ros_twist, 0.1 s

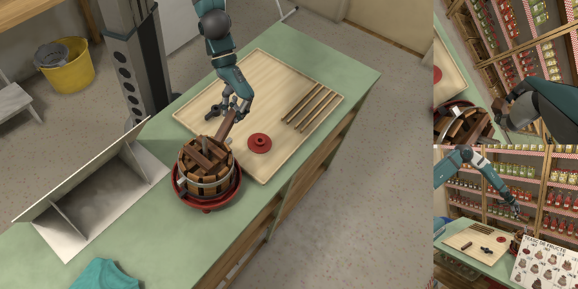R 532 -452 289, -12 -39 -91, 97 -25 -2, 10, tips 16 29 124, 16 64 125, 7 45 63. Base. Camera 720 -993 992, -22 52 -83, 92 39 0

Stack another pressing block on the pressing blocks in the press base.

twist: {linear: {x: 0.012, y: -0.170, z: -0.009}, angular: {x: 0.09, y: -0.02, z: -0.31}}
gripper: {position: 0.000}
thumb: {thumb_x: 0.000, thumb_y: 0.000, thumb_z: 0.000}
index: {index_x: 0.000, index_y: 0.000, index_z: 0.000}
middle: {middle_x: 0.000, middle_y: 0.000, middle_z: 0.000}
cmd_vel: {linear: {x: 0.000, y: 0.000}, angular: {z: 0.00}}
